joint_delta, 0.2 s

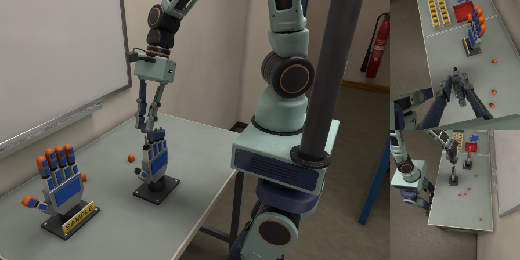R joints -35 8 -24 132 41 43 -110, 353 185 263, 0 40 -92, 100 1 0, 21. Torso joints 435. Base. Camera -124 759 644, 42 -77 -48, -87 -49 1

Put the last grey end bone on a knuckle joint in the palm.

R501506502499504503494479 B500500500
